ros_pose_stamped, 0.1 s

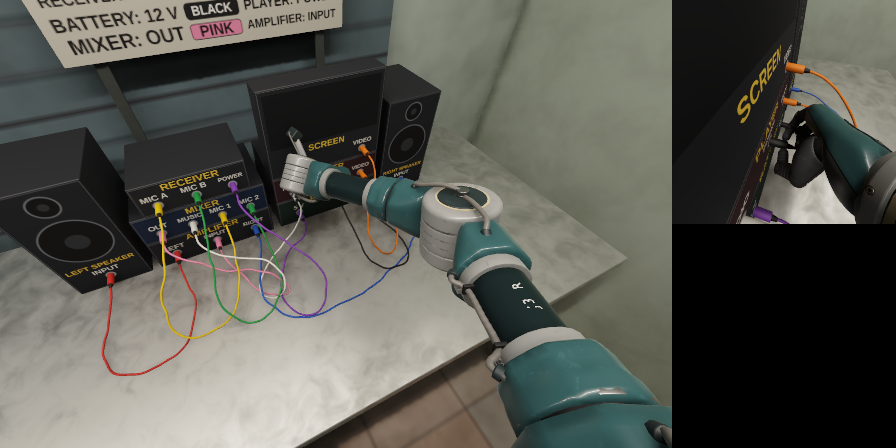R 752 -22 111, 49 17 -85, 32 -95 0, 6, tips 16 32 107, 19 61 109, 7 45 63, -10 43 56, -22 42 51. Base. Camera 134 -6 652, 67 -3 -74, -5 -100 0
pose: {position: {x: 0.7517, y: -0.0216, z: 0.1109}, orientation: {x: -0.951, y: -0.154, z: -0.266, w: 0.044}}
gripper: {position: 0.0062}
thumb: {thumb_x: 0.0156, thumb_y: 0.0317, thumb_z: 0.1067}
index: {index_x: 0.0186, index_y: 0.0605, index_z: 0.1090}
middle: {middle_x: 0.0066, middle_y: 0.0453, middle_z: 0.0627}
ring: {ring_x: -0.0097, ring_y: 0.0433, ring_z: 0.0556}
little: {little_x: -0.0220, little_y: 0.0421, little_z: 0.0508}
base: {forward: 0.0000, left: 0.0000, turn_left: 0.000}

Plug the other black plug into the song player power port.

pose: {position: {x: 0.7397, y: -0.0266, z: 0.1241}, orientation: {x: -0.951, y: -0.153, z: -0.265, w: 0.044}}
gripper: {position: 0.0205}
thumb: {thumb_x: 0.0156, thumb_y: 0.0207, thumb_z: 0.1057}
index: {index_x: 0.0166, index_y: 0.0735, index_z: 0.1070}
middle: {middle_x: 0.0066, middle_y: 0.0443, middle_z: 0.0687}
ring: {ring_x: -0.0097, ring_y: 0.0393, ring_z: 0.0596}
little: {little_x: -0.0210, little_y: 0.0391, little_z: 0.0538}
base: {forward: -0.0001, left: 0.0000, turn_left: 0.000}
